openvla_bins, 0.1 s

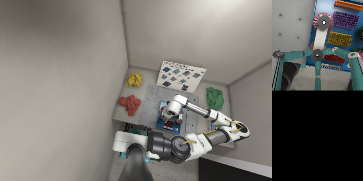R 252 236 986, 1 40 92, 82 52 -23, 24, tips 0 -19 198, 17 9 199, -15 10 198. Base. Camera 1915, -1 -40 -92

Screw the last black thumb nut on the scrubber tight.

128 128 128 128 145 167 14 128 128 128 128 128 128 128 128 128 128 128 128
